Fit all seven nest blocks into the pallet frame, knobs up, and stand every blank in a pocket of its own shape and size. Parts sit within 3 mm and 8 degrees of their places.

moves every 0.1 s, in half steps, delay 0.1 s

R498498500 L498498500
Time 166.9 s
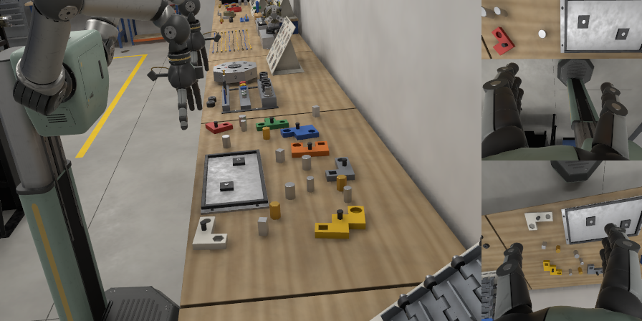C525 R456614568500600500505500600126t500425645i523574647m500574647r477574647e403524516 L455613674499600500495500400126t500576645i523426647m500426647r477426647e398516722

Ri500503499r500503499
Ri500511495r500511495
Ri500520489r500520489
Ri500519489r500519489
Ri500516489r500516489
Ri500511491r500511491
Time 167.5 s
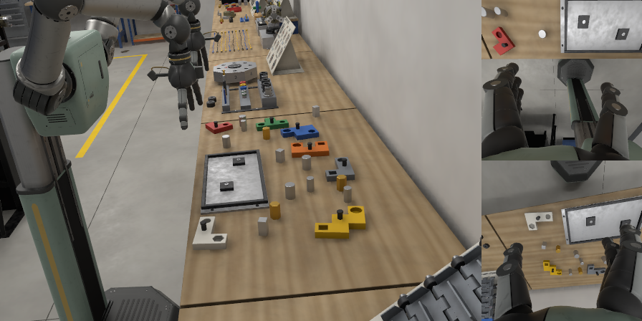C525 R456614568500600500505500600126t500424645i523595635m500574647r477595635e403524516 L455613674499600500495500400126t500576645i523426647m500426647r477426647e398516722

Ri500507494r500507494
hold
hold
Li500498499r500498499
Li500490495r500490495
Li500486493r500486493
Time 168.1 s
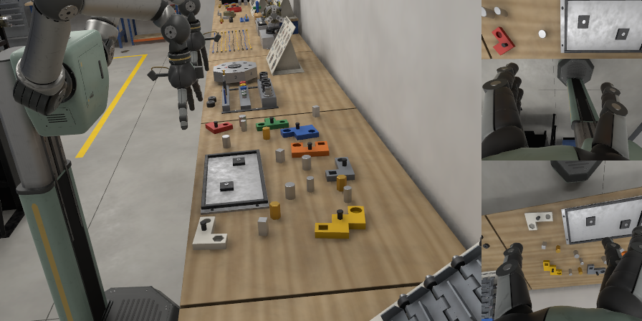C525 R456614568500600500505500600126t500424645i523602629m500574647r477602629e403524516 L455613674499600500495500400126t500576645i523423645m500426647r477423645e398516722

Li500481489r500481489
Li500485491r500485491
Li500488492r500488492
Li500491493r500491493
hold
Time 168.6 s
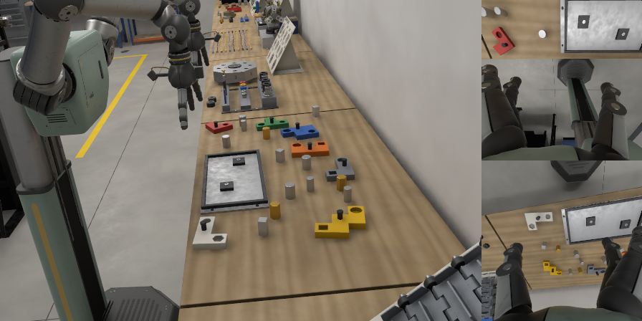C525 R456614568500600500505500600126t500424645i523602629m500574647r477602629e403524516 L455613674499600500495500400126t500576645i523400632m500426647r477400632e398516722

hold
R496494500 L496494500
R496480500e502482502 L496480500e502482498
R498462498e502466502 L498462498e504464498
R498454498e502456502 L498454498e504456498
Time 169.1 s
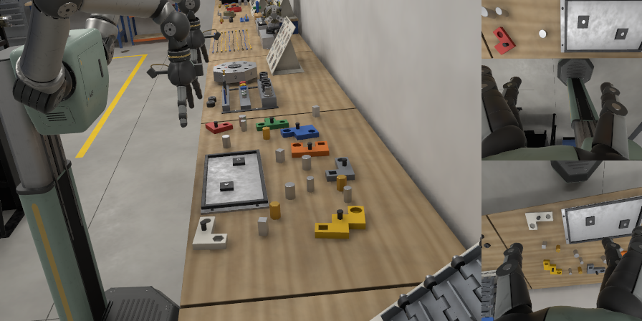C525 R456610568500600500505500600126t500424645i523602629m500574647r477602629e403520516 L455608674500600500495500400126t500576645i523398629m500426647r477398629e397512722

R496458500e504460502 L496458500e504460498
R498466500e506464501 L498466500e508462499
R498484500e506480501 L498482500e508478499
hold
hold
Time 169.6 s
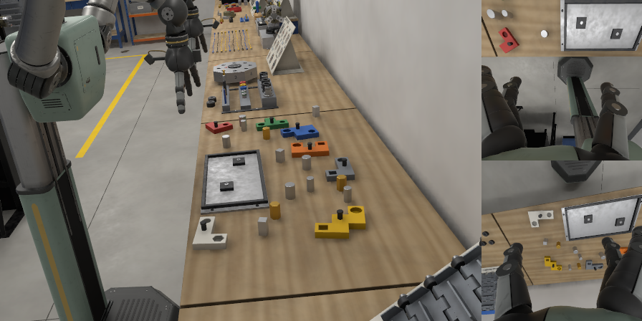C525 R456603568500600500505500600126t500424645i523602629m500574647r477602629e403513516 L455602674499600500495500400126t500576645i523398629m500426647r477398629e398505722

hold
hold
hold
B505502500
B517507500
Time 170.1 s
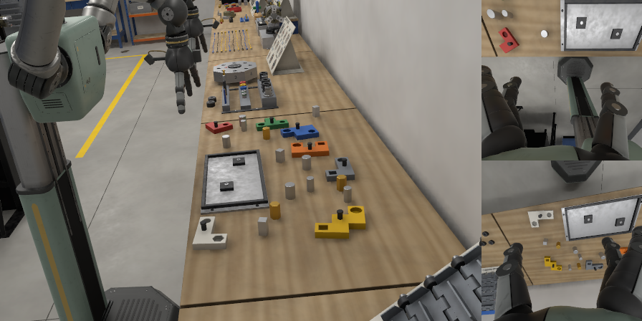C525 R456603569500600500505500600126t500424645i523602629m500574647r477602629e404513516 L455601674500600500495500400126t500576645i523398629m500426647r477398629e398505722

B530513500
B538517500
B542518501
B542518501
B535515500
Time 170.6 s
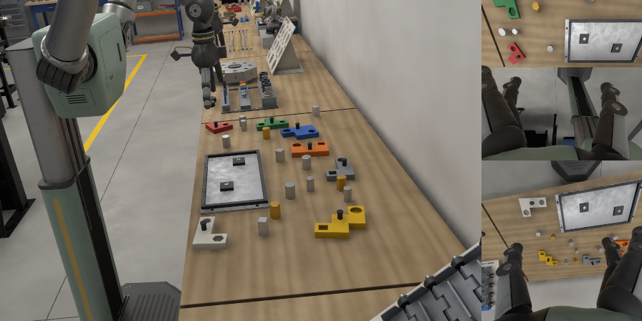C525 R478604577499600500505500600126t500424645i523602629m500574647r477602629e425513524 L477602682499600500495500400126t500576645i523398629m500426647r477398629e419505729

B524511500
B510505500
hold
hold
R498498496
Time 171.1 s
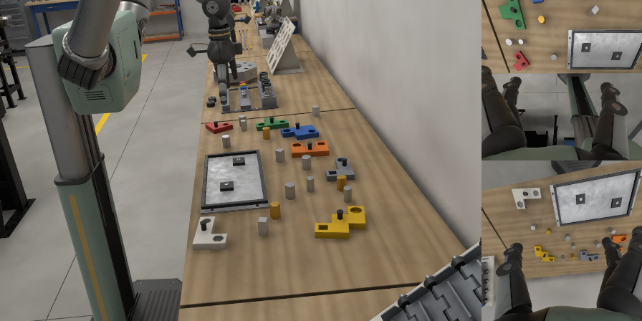C525 R482603579500600500505500600126t500424645i523602629m500574647r477602629e430513525 L480601684500600500495500400126t500576645i523398629m500426647r477398629e424505733

hold
hold
hold
L494498501
hold
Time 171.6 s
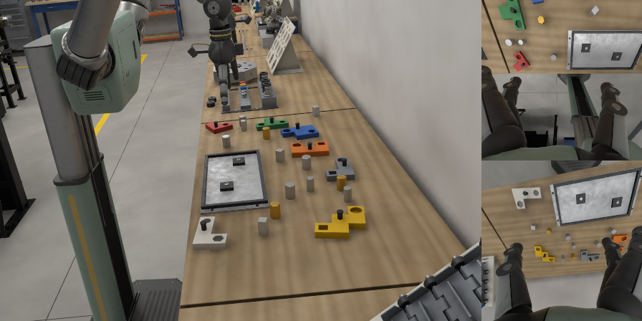C525 R483603579499600500505500600126t500424645i523602629m500574647r477602629e431513526 L482602684499600500495500400126t500576645i523398629m500426647r477398629e425505732

hold
hold
R502500498
R503498494
R503496486500502498500
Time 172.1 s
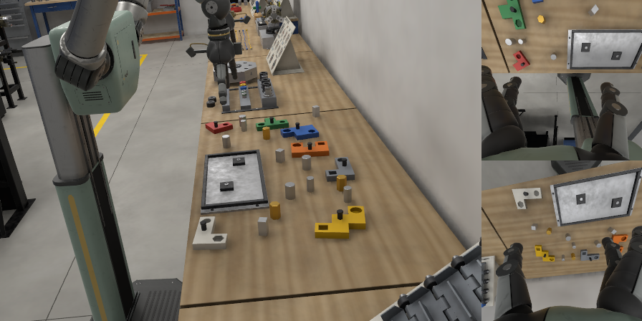C525 R483603578500600500505500600126t500424645i523602629m500574647r477602629e430513526 L482602684499600500495500400126t500576645i523398629m500426647r477398629e425505732

R502492476500504496500
R501490466499504494500e479494490
R502488458499504492500e473492488
R506486451497504492500e471494485
R505486443499506492500e468498481
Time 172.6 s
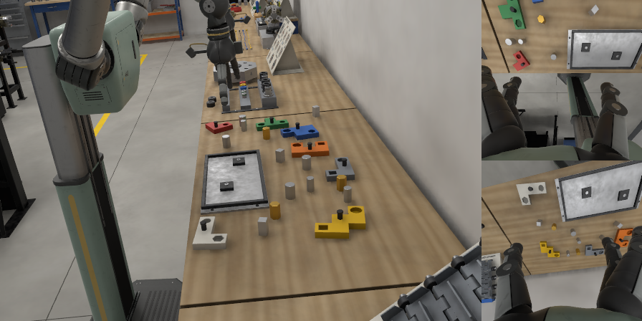C525 R485601569505600499509500600126t500424645i523602629m500574647r477602629e424512522 L481601684499600500495500400126t500576645i523398629m500426647r477398629e425505732

R504486437499506492500e460498475
R502486432499506490500e456500474
R497486426499508490500e451502472
R493486422501508490500e447506469
R489490421501508488500e445510467
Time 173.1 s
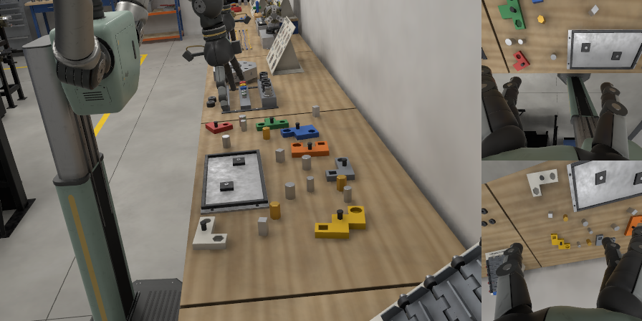C525 R486597549514599500515498599126t500424645i523602629m500574647r477602629e410513513 L482602684499600500495500400126t500576645i523398629m500426647r477398629e425505732

R487494419501506488500e443516467
R483498419503506490500e443522465
R479504422503506490500e443528465
R478512428505504490500e443532465
R474520434505502492500e445540465
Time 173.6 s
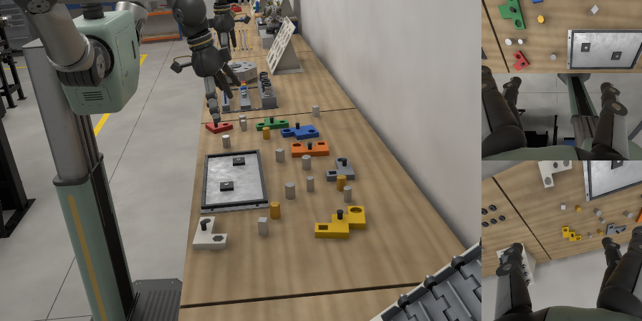C525 R482598528524597503520492598126t500424645i523602629m500574647r477602629e393520503 L482602684499600500495500400126t500576645i523398629m500426647r477398629e425505732

R473526442507502491500e449548464
R474534452507500491500e453554464
R477542462507496491500e459556467
R477550472509496493500
R478556484510494495500
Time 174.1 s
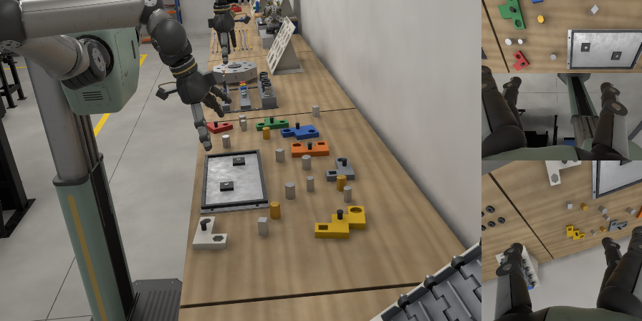C525 R476609515531594512517482597126t500424645i523602629m500574647r477602629e380536493 L482601684499600500495500400126t500576645i523398629m500426647r477398629e425505732

R479562492508494497500e480566474
R478564500506492499500e488568477
R479566510506492501500e494568478
R479568518504490502500e500566482
R482566524504488504500e509562483
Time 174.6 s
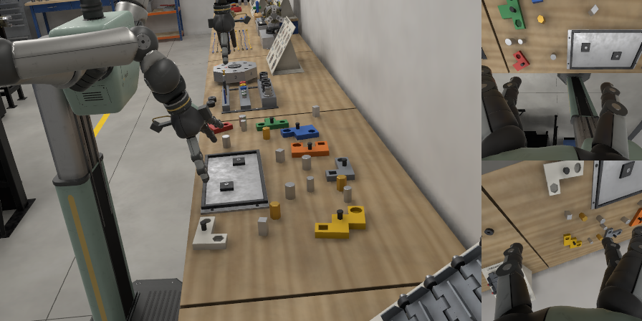C525 R471627516530593521509475596126t500424645i523602629m500574647r477602629e376554487 L482601684499600500495500400126t500576645i523398629m500426647r477398629e425505732

R481568530503486506500e517562486
R483564536501484506500e523558488
R486560541501482506500e529554491
R488554545498480504500e532546493
R488552547498478504500e536544495
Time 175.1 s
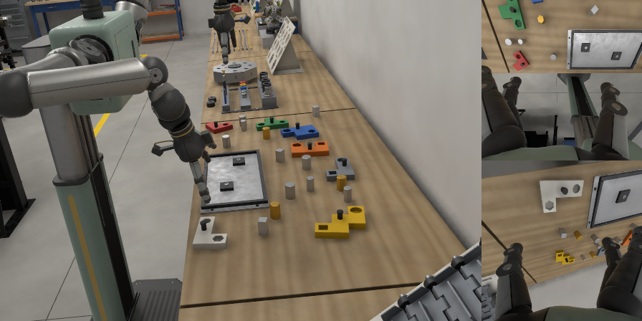C525 R467645525522594526495474596126t500424645i523602629m500574647r477602629e382568484 L482602684499600500495500400126t500576645i523398629m500426647r477398629e425506732

R490544545496478504500
R488542541494476505500
R487538539492474505500
R489532535490474505500e544522500
R489528529490476505500e544510502 Le508496499
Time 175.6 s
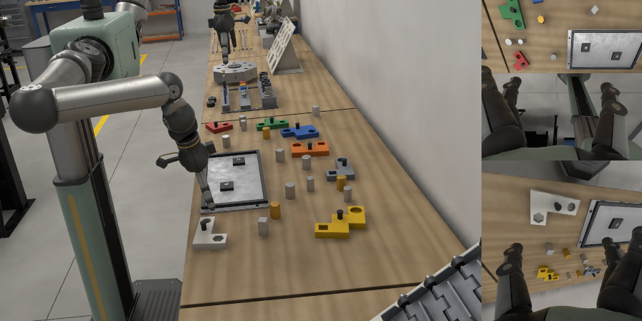C525 R464656536511596525474479594126t500424645i523602629m500574647r477602629e392576484 L482601684499600500495500400126t500576645i523398629m500426647r477398629e425505732

R490524525490476503500e542504502
R488522521488474503500e545500504 Le504502500
R487520515486476503500e543496504
R489516507486478503500e537494505 Le504502500
R488512503488480503500e533492505 Le504504500
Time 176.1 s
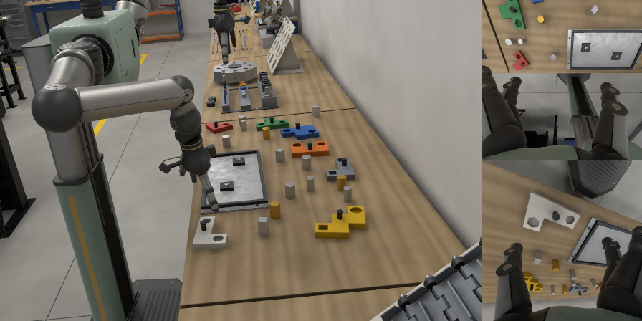C525 R462662540504599516454487588126t500424645i523602629m500574647r477602629e403575485 L482602684499600500495500400126t500576645i523398629m500426647r477398629e425505732

R490508501488482501500e531490505 Le504506500
R492506499488484501500e529490505 Le497500494
R493506495488484501500e527490506
R493504495490486503500e523488506
R493502495492490503500e521488506
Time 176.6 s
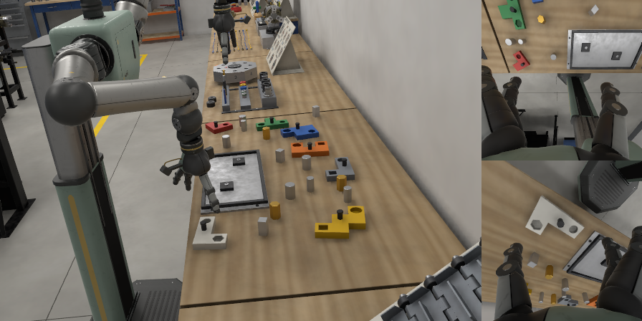C525 R460664539501600506441495581126t500424645i523602629m500574647r477602629e409572486 L482601684499600500495500400126t500576645i523398629m500426647r477398629e425505732

R495500492492492501500e514490505
R493500495492492501500e514490503
R496500496494494501500e510494501
R496500498496496500500e508496501
R498498498e506498503
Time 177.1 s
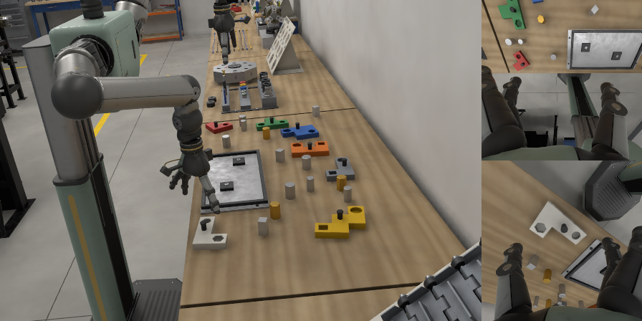C525 R459665537500600500436500577126t500424645i523602629m500574647r477602629e411571487 L482602684499600500495500400126t500576645i523398629m500426647r477398629e425505732

hold
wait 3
R496498502
R496496504
hold
hold
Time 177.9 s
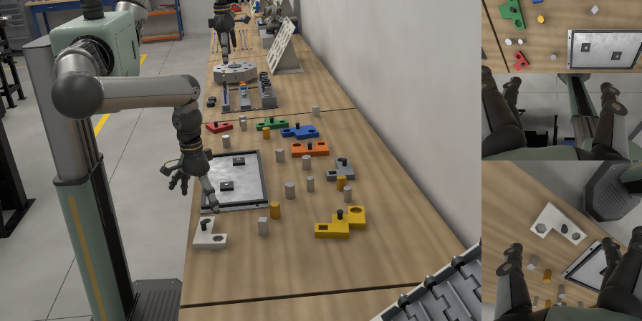C525 R459665537500600500436500577126t500424645i523602629m500574647r477602629e411570487 L482601684499600500495500400126t500576645i523398629m500426647r477398629e425505732

hold
R498500500t500504500m500496500
R498504502t500507500m500493500
R498510502t500510500m500491500
R498516502t500510500m500490500
R498520504t500509500m500490500
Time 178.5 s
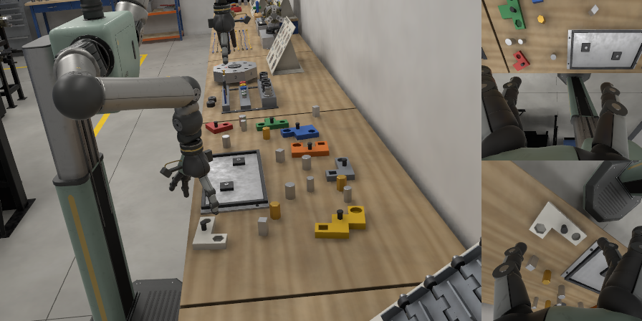C525 R459667537500600500436500577111t500435645i523602629m500563647r477602629e412571487 L482602684499600500495500400126t500576645i523398629m500426647r477398629e425505732

R498522504t500508499m500490499
R496524504t500506499m500489499
R496526504t500506500m500489500
R497524506t500507500m500489500
R499522506500498500500t500508500m500489500
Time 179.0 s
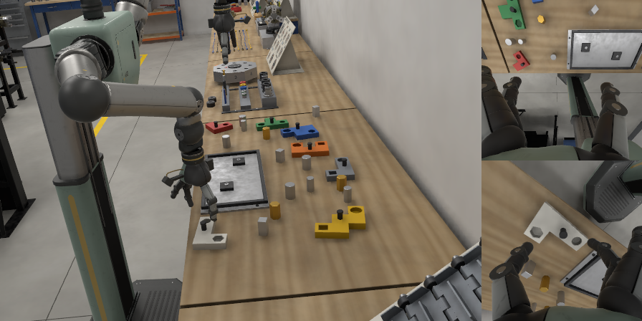C525 R459674538500600500436500577085t500444645i523602629m500546647r477602629e415573488 L482602684499600500495500400126t500576645i523398629m500426647r477398629e425505732

R497524506t500509500m500489500
R496524504t500509500m500489500
R498524504t500509499m500494500
R498524504t500509500m500495500
R498520504t500509500m500496500
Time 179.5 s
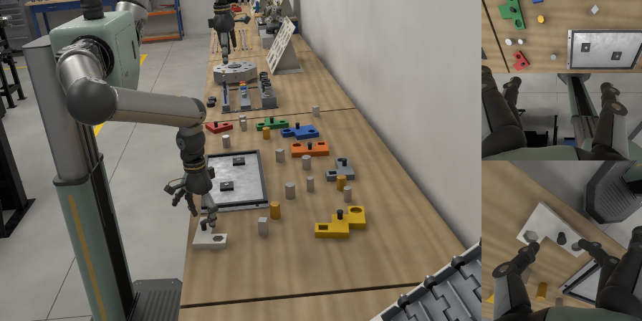C525 R459681539499600500435499576060t500456645i523602629m500534646r477602629e418575489 L482602684499600500495500400126t500576645i523398629m500426647r477398629e425505732

R498516502t500509500
R498512502t500506500m500499500
R496506502t500506499i500499502m500489498r500499502
Rt500501500i500501500m500499500r500501500
Rt500503500
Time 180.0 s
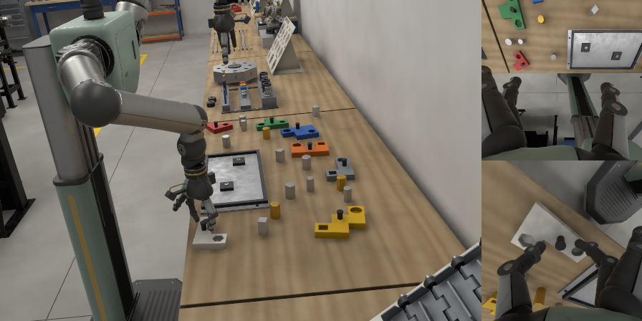C525 R459684539499600500435500576043t500465645i523602629m500526646r477602629e419576490 L482602684499600500495500400126t500576645i523398629m500426647r477398629e425505732

R498498500t500503500
hold
hold
R498504502
R500508502
R500510500
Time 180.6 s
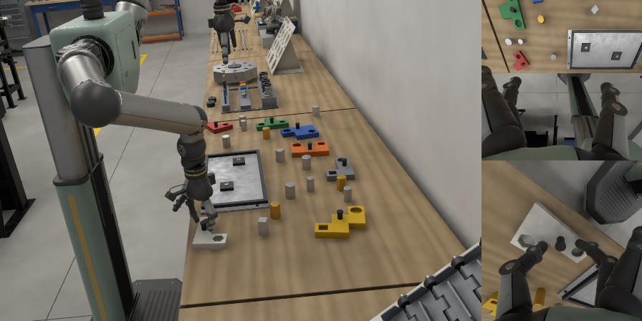C525 R459685539499600500435500576044t500468645i523603629m500530646r477603629e419577490 L482602684499600500495500400126t500576645i523398629m500426647r477398629e425505732

R498508500
R498504500
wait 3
Rt500503500m500497500
Rt500505500m500495500
hold
